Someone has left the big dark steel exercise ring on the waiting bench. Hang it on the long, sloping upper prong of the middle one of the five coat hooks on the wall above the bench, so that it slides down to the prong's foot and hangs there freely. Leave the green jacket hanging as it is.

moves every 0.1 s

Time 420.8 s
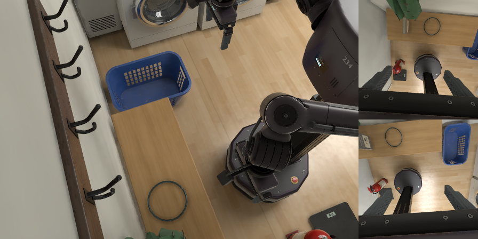C566 R527692409500600500466500594110e574624468 L540693293500600500465500594110e616627300

R502499500 L502500500
R502500500
R501503500e498503497 L502503500e496505502
R501507501e498507497 L502506501e496508502
R501509501e498510497 L502510501e496512502
R502512500e498513497 L501512501e496514502
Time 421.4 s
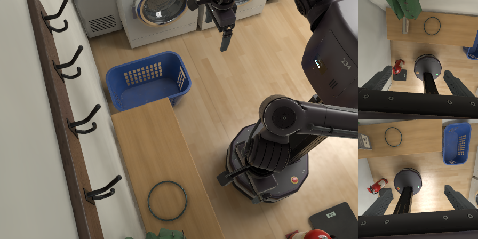C566 R527695409500600500466500594110e574627468 L540696293500600500465500594110e616629300

R502515500e498516497 L501515500e496518502
R502518500e498519497 L502518500e496520502
R501521500e498521498 L502522500e497522501
R501524500e497522498 L502524500e497523499
R502525501e496522499 L502525500e497524498
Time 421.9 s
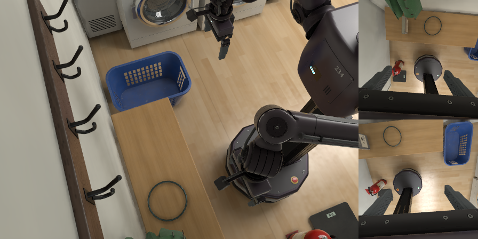C566 R527706409500600500466500594110e574638468 L540707293500600500465500594110e616640300

R502522500e497521498 L502522501e496522500
R501520500e498520498 L502520501e496522501
R502519500e498520497 L502519501e496521502
R502519501e498520497 L502519500e496521502
R501518501e499519497 L501518500e496521503
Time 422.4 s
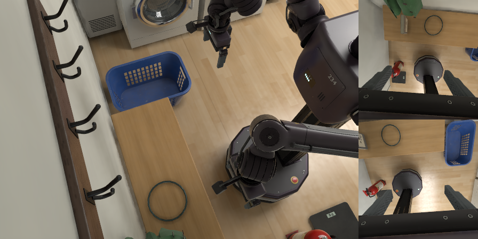C566 R527718409500600500466500594110e573649469 L540719293500600500465500594110e616651299

R501519500e498520497 L501519500e496521502
R502518500e498520497 L501519500e496521502
R502519500e498520497 L502520500e497521501
R501519500e498520497 L502519501e497521501
R501519500e498520497 L502518501e497521502
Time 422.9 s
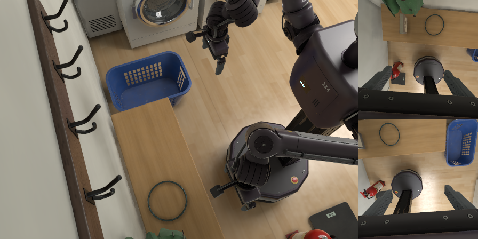C566 R527729409500600500466500594110e573660469 L540730293500600500465500594110e616662299

R501520500e498520497 L501520500e496522501
R502520500e498520498 L501520500e496522501
R502519501e499520498 L502520500e497521501
R501519501e499520497 L502519501e497521502
R501521500e498521497 L502520501e497522501
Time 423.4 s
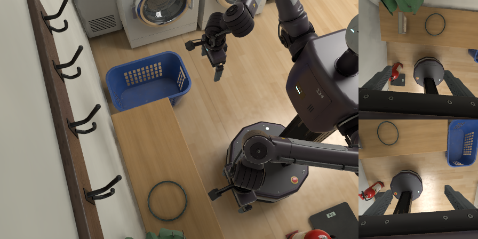C566 R527739409500600500466500594110e573671469 L540740293500600500465500594110e616674299

R501520500e498520497 L501520500e497522502
R502519500e499520497 L501520500e497521502
R502518500e499520497 L501519500e497521502
R501520500e498521498 L502520500e497522501
R501520500e498521498 L502520500e497522501
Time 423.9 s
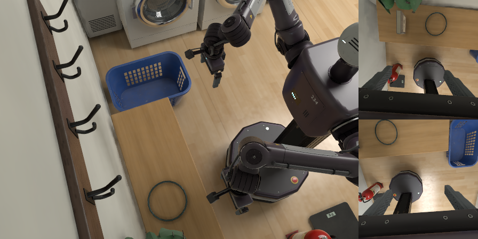C566 R527752409500600500466500594110e573683468 L540752293500600500465500594110e616685299

R501521501e498521498 L502521501e497522501
R501519501e499520498 L501520501e497521502
R502520500e498520498 L501520500e497521501
R502519500e498520497 L501518500e497521501
R501519500e498520497 L502519500e497521501
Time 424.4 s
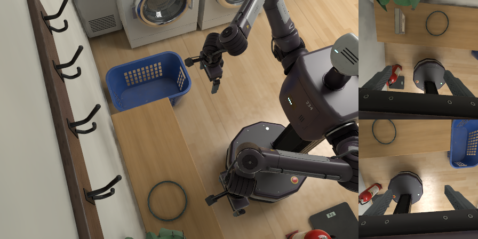C566 R527763409500600500466500594110e573694469 L540764293500600500465500594110e616696299

R501519500e498520497 L502520500e497521501
R501520500e498520498 L501520500e497521501
R501519500e499520498 L501519501e497521501
R501518501e499519497 L501518501e497521502
R502518501e499520497 L502518500e497521502
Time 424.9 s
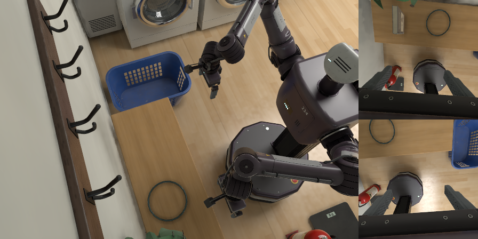C566 R527774409500600500466500594110e573705468 L540775293500600500465500594110e616707299

R502520500e498521498 L502520500e497522501
R501521500e498521498 L501521500e497522501
R501520500e499520497 L501520500e497521502
R501519500e499520497 L501519500e497521502
R501518500e499520497 L501518501e497521502
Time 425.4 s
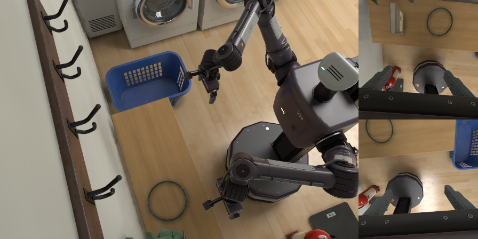C566 R527785409500600500466500594110e573716468 L540786293500600500465500594110e616718299

R501516500e499519497 L502516501e497520503
R501513500e500517496 L502513500e497518505
R501509500e500512497 L501510500e497514504
R502506501e499507498 L501507500e496509502
R502504501e498504498 Le497505501
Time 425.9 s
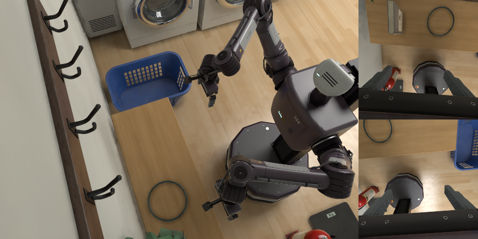C566 R527792409500600499466501594110e574724468 L540792293500600500465500593110e616726301

R501502500
hold
hold
hold
R501501500 L501502501
R501504500e498505498 L501505501e497506500
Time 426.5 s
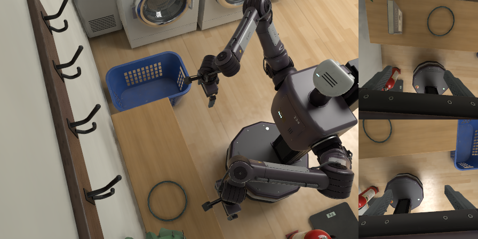C566 R527792409500600500466500594110e574724468 L540793293500600500465500594110e616727300

R501509500e499510498 L501510500e497511501
R501515501e499516498 L501515500e498517502
R501519500e499520498 L502518500e498520501
R501523500e498522499 L502522500e498523499
R502525500e497523500 L501525500e498524497
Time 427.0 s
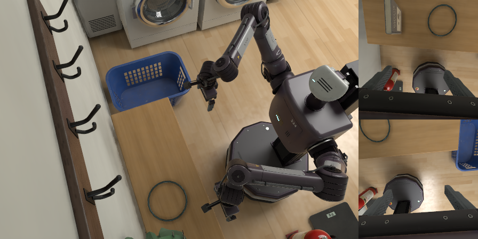C566 R527803409500600500466500594110e574733468 L540804293500600500465500594110e616736300

R501524500e497522500 L501525500e497523498
R501521500e498521499 L501521500e498521500
R501520501e498520498 L501520500e498521500
R501518501e499520498 L501518501e497521501
R501519500e499520498 L501519501e497521501
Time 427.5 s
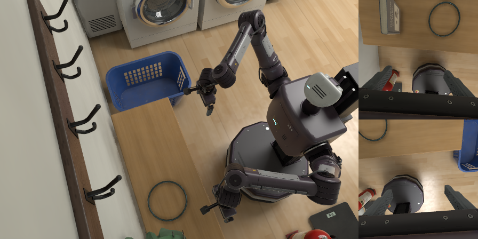C566 R527815409500600500466500594110e573745468 L540815293500600500465500594110e616747299

R501519500e499520498 L501519500e498521501
R501520500e498520498 L501520500e498521501
R501518500e499520498 L501519500e498521501
R501519500e499520498 L502519500e498521501
R501519500e499520498 L501518500e498521502
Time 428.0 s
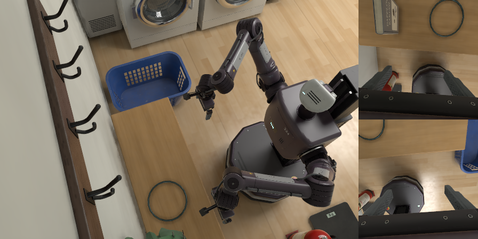C566 R527826409500600500466500594110e573756468 L540827293500600500465500594110e616758299

R501519500e499520498 L501519500e497521501
R501519500e499520498 L501520501e497521501
R501520500e498521499 L501521500e498521500
R501519500e498520498 L501519500e498521501
R501519500e499520498 L501518500e498521501
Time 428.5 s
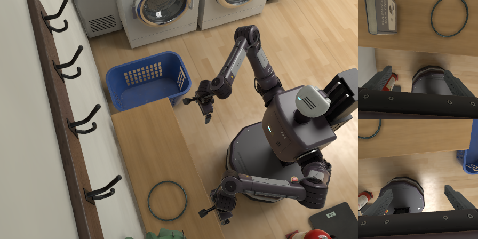C566 R527836409500600500466500594110e573767468 L540837293500600500465500593110e616769299

R501519501e499520498 L501519501e498521501
R501520501e499520499 L501520500e498521501
R501518500e499520498 L501518500e498520502
R501514500e500518496 L501514500e497519504
R501509500e501513496 L501509500e497515505
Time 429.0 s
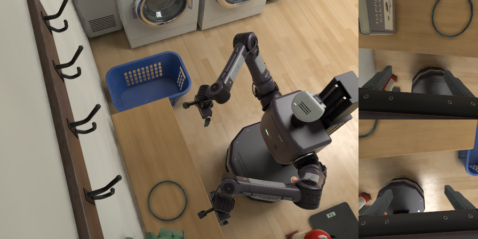C566 R527847409500600500466501594110e574778468 L540847293500600500465500594110e616780300

R501504500 L501504500
hold
hold
hold
hold
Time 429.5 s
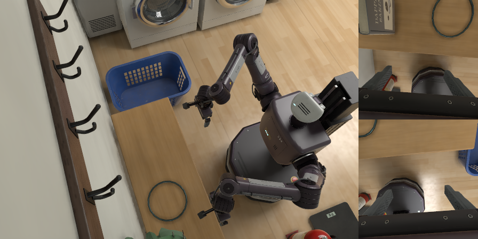C566 R527847409500600500466500594110e574779468 L540848293500600500465500594110e616781301

L500502501500499500493
L498505502500498500486e497501502
L495508502500497501500e496501504
L493511503500496501479e494502503
L491515503500494500500e490506500
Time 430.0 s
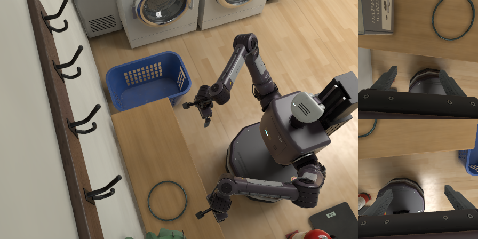C566 R527847409500600500466500594110e574779468 L537852294500600500459500591089e615782301

L489519503500493500493e487510497
L487523504500493500500
L485525505500491500492
L483527506500490501500
L482529506500490501493
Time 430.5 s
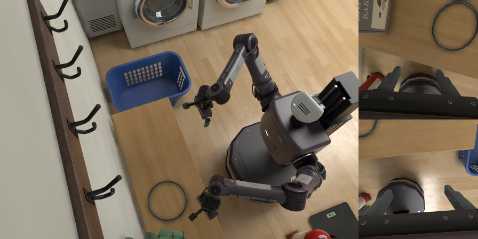C566 R527847409500600500466500594110e574779468 L528866297500600500445500583068e606789300

L481529506500490501500
L480530506500490500493
L481532505500490500500
L481535505500489501493
L482535506500489501500
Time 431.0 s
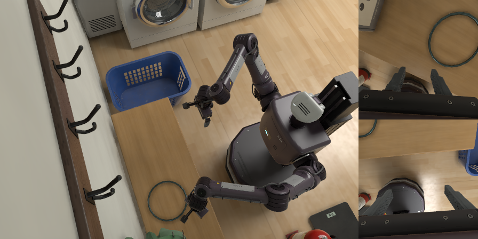C566 R527847409500600500466500594110e574779468 L517884300500600500429500570053e594801301

L483535506500490501493
L484534505500491501500e479533507
L486534505500491500494e480536509
L487532505500492500500
L488529504500493501500
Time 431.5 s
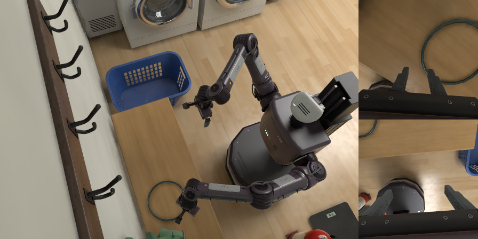C566 R527847409500600500466500594110e574779468 L509903303501600500418500557040e584818306

L490527503500495501500
L493525502500496501500
L495522501500497501500e492525511
L498520500500498500500e492525509
L500517500e494519507
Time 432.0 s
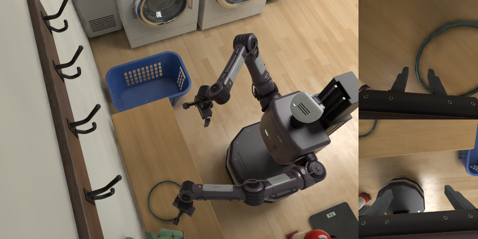C566 R527847409500600500466501594110e574779468 L505916303500600500415500552040e579830311

L501513500e496512504
L502508500e498508502
L502505500
hold
L502500500
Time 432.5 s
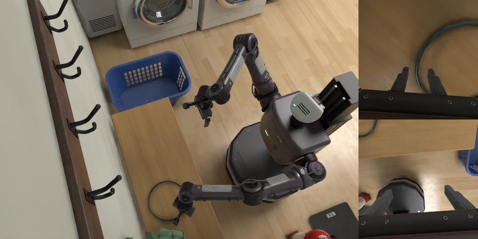C566 R527847409500600499466501594110e574779468 L505920303500600500415500552040e579834311

hold
hold
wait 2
L503499500
L503498500
L503498500
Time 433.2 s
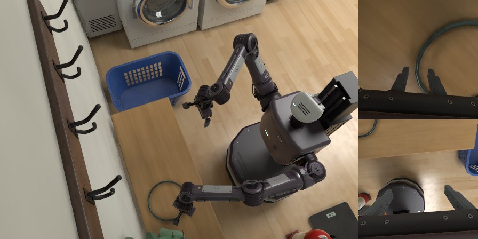C566 R527847409500600500466501594110e574779468 L506919303500600500415500552040e579833310

hold
hold
L502500500
L502501499
L502503498500499500500
L502504498
